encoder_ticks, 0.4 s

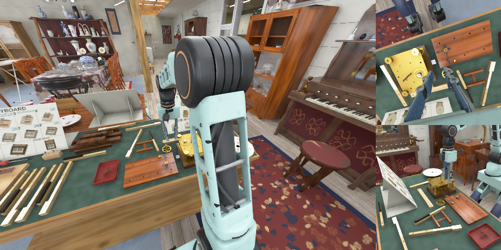R joints 0 18 -1 96 0 67 5, 505 -3 170, 0 -1 -100, 9 100 -1, 32. Torso joints 230. Base. Camera 1 102 603, 76 -30 -58, -37 -93 0
2043,2249,2039,3137,2047,2809,2107,32,230,0,0,2048

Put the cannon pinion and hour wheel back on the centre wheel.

2031,2369,2053,3015,2045,2805,2094,32,230,0,0,2048
